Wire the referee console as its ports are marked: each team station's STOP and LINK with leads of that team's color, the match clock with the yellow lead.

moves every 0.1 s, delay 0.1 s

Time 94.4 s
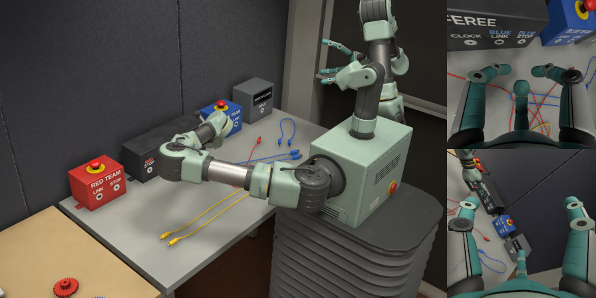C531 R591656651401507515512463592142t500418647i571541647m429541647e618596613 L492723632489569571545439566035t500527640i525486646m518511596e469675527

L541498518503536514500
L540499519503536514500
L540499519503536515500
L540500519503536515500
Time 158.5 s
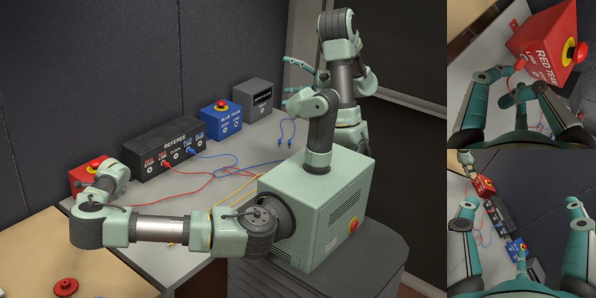C531 R553656610401507515512463592142t500418647i571541647m429541647e579596572 L407730562467578552444439556034t500471602i520488647m481488646e429668464

L501506506484490499500
L499512505
L496517504
L496519503
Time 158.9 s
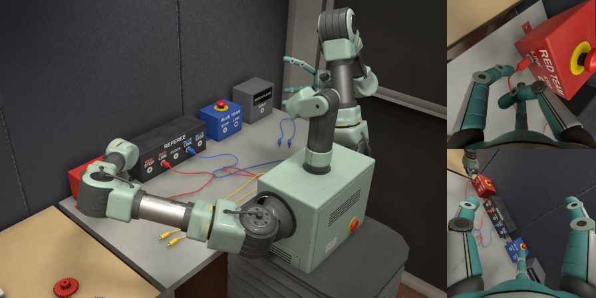C531 R553656610401507515512463592142t500418647i571541647m429541647e580596572 L408732564464586535437450559034t500471602i520488647m481488646e430665475

L496518503
L497514503
hold
hold
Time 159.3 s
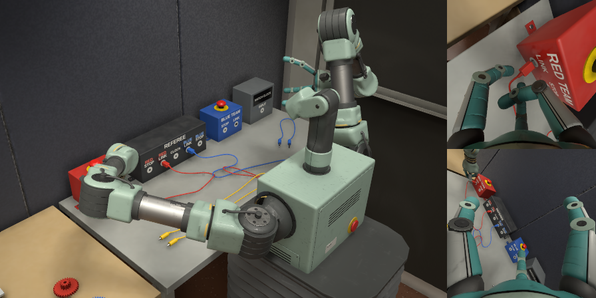C531 R553656610401507515512463592142t500418647i571541647m429541647e580596572 L406738565463587534437450559034t500471602i520488647m481488646e430668477

hold
hold
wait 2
L500499499
L500499498
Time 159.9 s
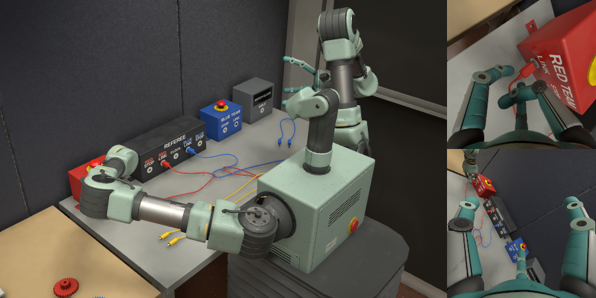C531 R553656610401507515512463592142t500418647i571541647m429541647e580596572 L406739565463587534437450559034t500471602i520488647m481488646e430668477

hold
hold
hold
hold
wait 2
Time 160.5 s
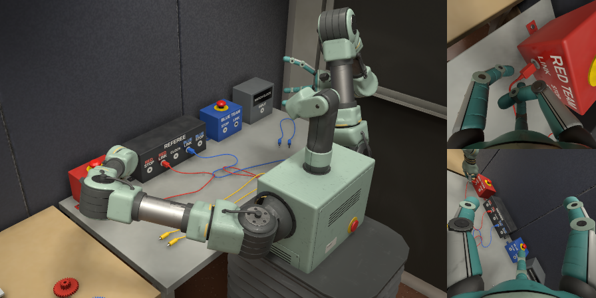C531 R553656610401507515512463592142t500418647i571541647m429541647e580596572 L406739565463587534437450559034t500471602i520488647m481488646e430669477

hold
hold
hold
Li492505501m508505501
hold
